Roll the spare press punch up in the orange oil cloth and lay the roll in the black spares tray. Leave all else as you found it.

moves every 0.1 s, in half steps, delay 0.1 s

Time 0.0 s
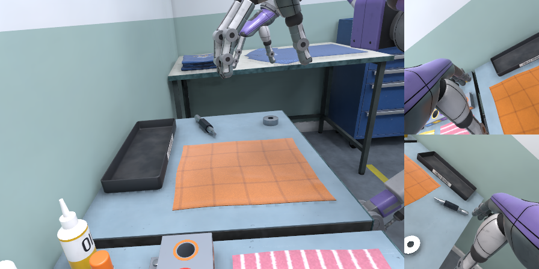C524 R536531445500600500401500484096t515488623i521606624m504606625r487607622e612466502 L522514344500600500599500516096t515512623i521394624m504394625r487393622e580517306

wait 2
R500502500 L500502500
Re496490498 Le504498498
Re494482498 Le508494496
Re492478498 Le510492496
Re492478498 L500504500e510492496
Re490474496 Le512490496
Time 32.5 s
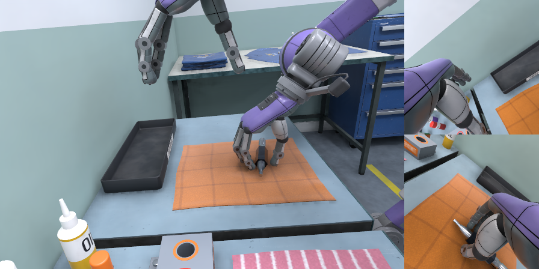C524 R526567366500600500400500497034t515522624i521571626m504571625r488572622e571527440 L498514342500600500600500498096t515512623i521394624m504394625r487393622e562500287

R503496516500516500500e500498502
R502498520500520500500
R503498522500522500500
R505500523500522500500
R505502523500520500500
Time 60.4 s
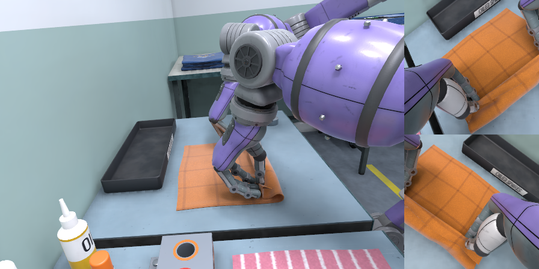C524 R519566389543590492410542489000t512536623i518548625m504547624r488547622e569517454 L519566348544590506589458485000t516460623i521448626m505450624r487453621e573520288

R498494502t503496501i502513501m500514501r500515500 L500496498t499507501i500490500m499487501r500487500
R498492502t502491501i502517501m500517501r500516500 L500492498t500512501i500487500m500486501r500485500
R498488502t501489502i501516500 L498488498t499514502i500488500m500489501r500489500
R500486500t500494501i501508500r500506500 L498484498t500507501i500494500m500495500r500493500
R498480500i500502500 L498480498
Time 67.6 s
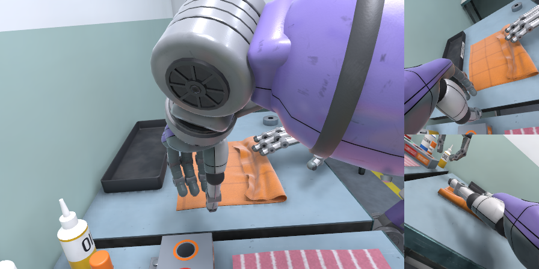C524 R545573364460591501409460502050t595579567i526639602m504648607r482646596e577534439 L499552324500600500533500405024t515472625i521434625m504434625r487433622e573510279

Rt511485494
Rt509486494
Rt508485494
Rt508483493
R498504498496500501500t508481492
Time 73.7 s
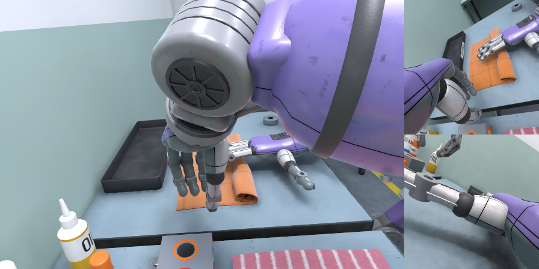C524 R519578362452587490413452507096t623503532i526639601m504648607r483645597e573531438 L499552324500600500533500405024t515472625i521434625m504434625r487433622e573510279

R521486502500500498500
R521486502502500498500
R523486501501500496500
R523490501501500494500e497496505
R523494501
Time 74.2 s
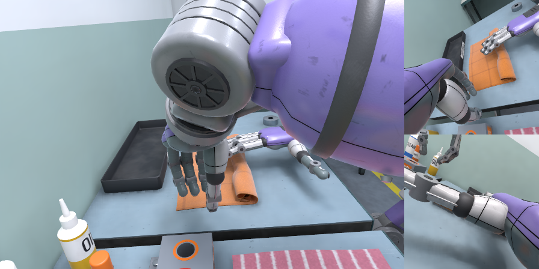C524 R526575363455589490411455507096t623503532i526639601m504648607r483645597e574530440 L499552324500600500533500405024t515472625i521434625m504434625r487433622e573510279

R521498502500500498500
R520502500
R516504500
R510502500
hold
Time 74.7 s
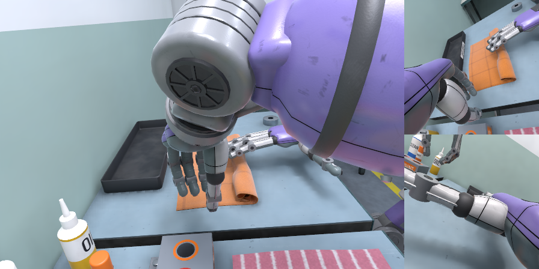C524 R530575363456589490410456507096t623503532i526639601m504648607r483645597e575531441 L499552324500600500532500405024t515472625i521434625m504434625r487433622e573510279

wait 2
R504508499
R508514500
R510516500
R510512500
R508510498
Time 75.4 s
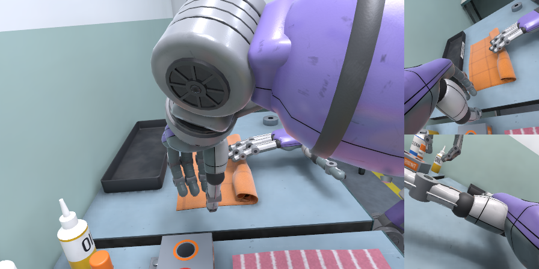C524 R532577363456589490410456507096t623503532i526639601m504648607r483645597e576533441 L499552324500600500533500405024t515472625i521434625m504434625r487433622e573510279

R502508500
R492506500
R484506501e492492500
R480506500
R479504498
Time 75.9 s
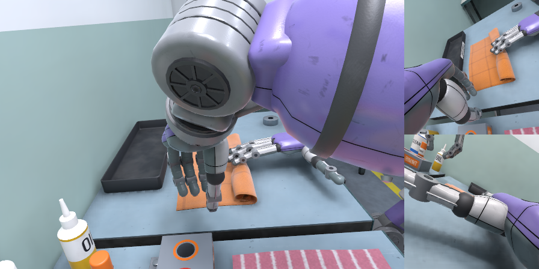C524 R531579363455589490411456507096t623503532i526640601m504648607r483645597e576533440 L499552324500600500533500405024t515472625i521434625m504434625r487433622e573510279

R479502498
R479502498
R480504500
R480504500
R480502500
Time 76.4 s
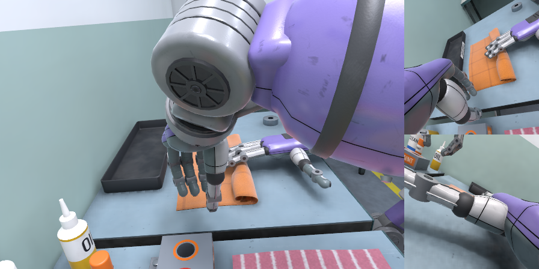C524 R525580363456589490410456507096t623503532i526639601m504648607r483645597e575532440 L499552324500600500533500405024t515472625i521434625m504434625r487433622e573510279

R480502500
R480504500
R480504500e493492495
R479502498500500502500e491492496
R480502500e493494495
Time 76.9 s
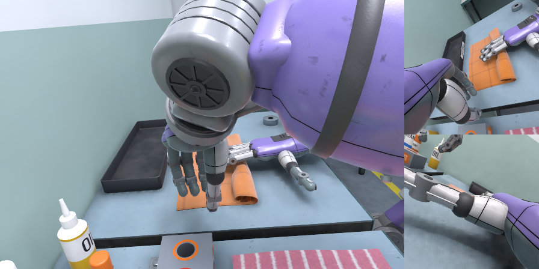C524 R520581363456589490410456507096t623503532i526639601m504648607r483645597e574531439 L499552324500600500533500405024t515472625i521434625m504434625r487433622e573510279

R480504500
R479504498498500502500
R481504498
R482502500
R482500500500500502500
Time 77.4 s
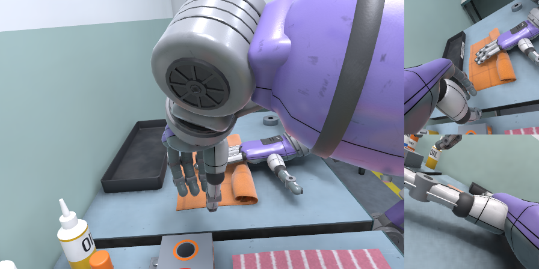C524 R514582362454588490411455507096t623503532i526639601m504648607r483645597e572530437 L499552324500600500532500405024t515472625i521434625m504434625r487433622e573510279

R482502500
R482502500500500502500
R480502502
R480502500
R478506501
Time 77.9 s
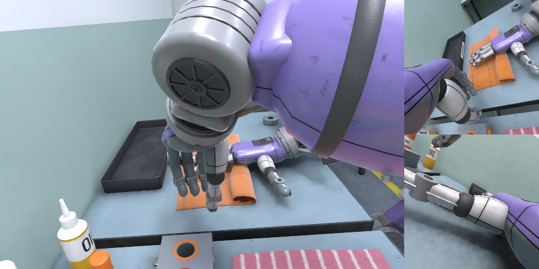C524 R509581363453588490412453507096t623503532i526639601m504648607r483645597e572529436 L499552324500600500533500405024t515472625i521434625m504434625r487433622e573510279

R486506501498500500500e495494495
hold
hold
hold
hold
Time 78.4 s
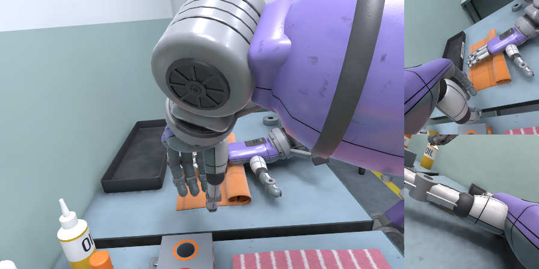C524 R506582363453588490412453507096t623503532i526639601m504648607r483645597e571528435 L499552324500600500533500405024t515472625i521434625m504434625r487433622e573510279

L500500500
hold
R502494500
R504486499
R510480500
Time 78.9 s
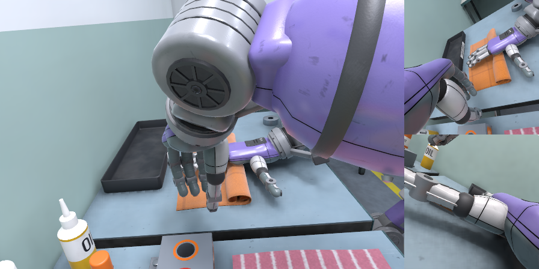C524 R507581363453588490412454507096t623503532i526639601m504648607r483645597e570528436 L499552324500600500533500405024t515472625i521434625m504434625r487433622e573510279

R516480500
R525480501
R529482502
R533488501
R537492500502500498500e502500508
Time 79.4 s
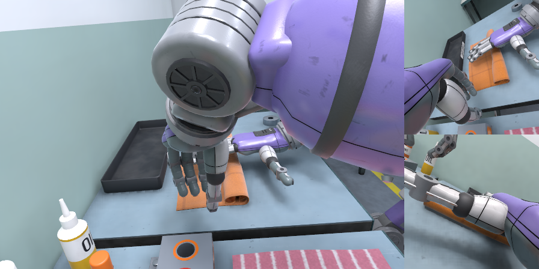C524 R511576363453587490412453507096t623503532i526639601m504648607r483645597e571528438 L499552324500600500533500405024t515472625i521434625m504434625r487433622e573510279

R537494500501500496500
R535496501
R535498502499500496500
R537498502
R535500501
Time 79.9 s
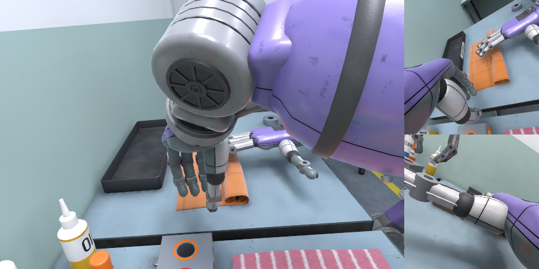C524 R521575363455589490411455507096t623503532i526639601m504648607r483645597e573529440 L499552324500600500533500405024t515472625i521434625m504434625r487433622e573510279

R531504499502500498500e502504502
R525508501
R520510500
R516516499
R510518500
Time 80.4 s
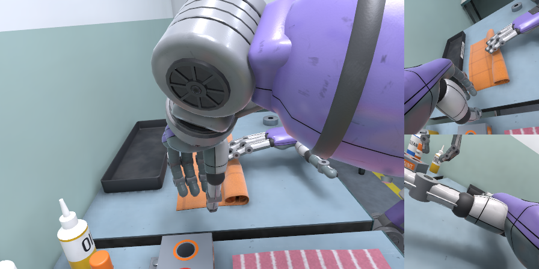C524 R529576363456589490410457507096t623503532i526639601m504648607r483645597e575531441 L499552324500600500533500405024t515472625i521434625m504434625r487433622e573510279

R506516499
R504514499
R504512499
hold
R502510502
